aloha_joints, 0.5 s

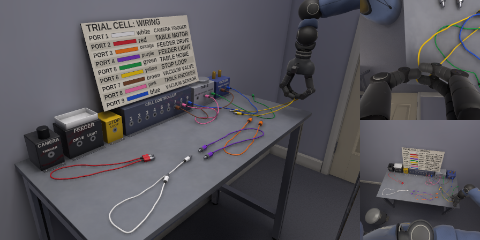R joints 89 113 -110 123 -72 -12 122, 280 -716 84, 0 -1 -100, 91 -41 1, 0, tips 0 -9 159, 15 6 160, -15 5 160. Torso joints 788. Camera 330 552 505, 33 -85 -41, -93 -36 0
[1.549, 1.977, -1.921, 2.139, -1.249, -0.207, 2.121, 0.00, 0.000, -0.009, 0.159, 0.015, 0.006, 0.160, -0.015, 0.005, 0.160, 0.788]

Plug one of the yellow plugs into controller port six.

[1.516, 1.978, -1.689, 2.189, -1.427, -0.096, 1.760, 0.00, 0.000, -0.003, 0.155, 0.015, 0.001, 0.158, -0.015, 0.000, 0.157, 0.791]
